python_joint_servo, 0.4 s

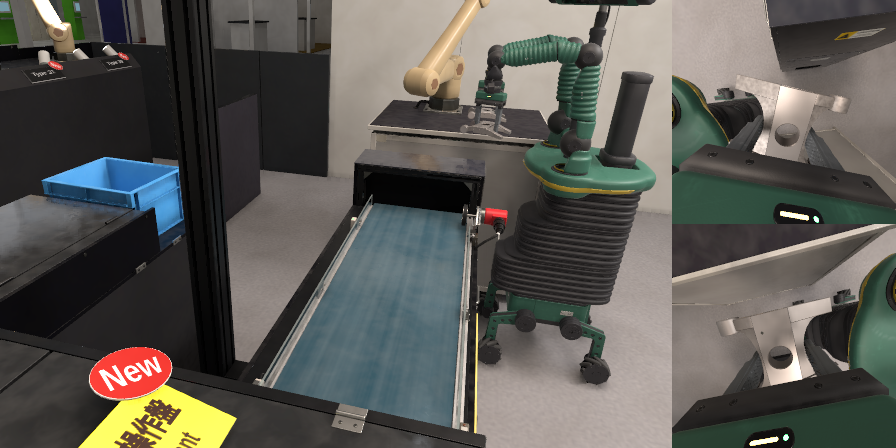R joints -15 -4 -7 106 0 77 98, 385 -150 239, 1 0 -100, -100 0 -1, 67. L joints -12 -3 -4 105 0 77 78, 391 151 237, 1 0 -100, 94 -34 1, 67. Torso joints 570. Base. Camera 476 2212 680, 23 -88 -41, -97 -26 3
right.servo_j([-0.265, -0.069, -0.118, 1.850, -0.004, 1.348, 1.713])
right.gripper.move(0.067)
left.servo_j([-0.207, -0.046, -0.063, 1.833, -0.004, 1.347, 1.370])
left.gripper.move(0.067)
torso.move(0.570)
base.move(0.000, 0.000, 0.000)

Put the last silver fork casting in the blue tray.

right.servo_j([-0.264, -0.070, -0.119, 1.847, -0.005, 1.352, 1.712])
right.gripper.move(0.058)
left.servo_j([-0.208, -0.047, -0.063, 1.828, -0.004, 1.352, 1.371])
left.gripper.move(0.057)
base.move(0.066, -0.001, 0.000)
